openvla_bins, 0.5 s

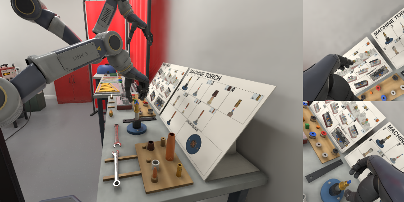R -64 -13 593, -3 93 37, 74 -22 63, 36, tips 15 21 124, 24 73 125, 6 73 125, -10 40 66, -22 39 59. L -62 -311 759, -4 95 32, -97 4 -23, 96, tips 15 12 123, 21 -106 124, 4 -106 125, -13 -107 122, -28 -104 102. Base. Camera 328, 4 -95 -32

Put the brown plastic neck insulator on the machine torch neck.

129 116 125 118 126 129 122 128 125 128 128 131 128 128 130 128 128 128 128 129 128 128 128 128 128 128 128 128 255 128 128 128 128 128 128 128 128 128 128 128 128 128 128 128 128 128 128
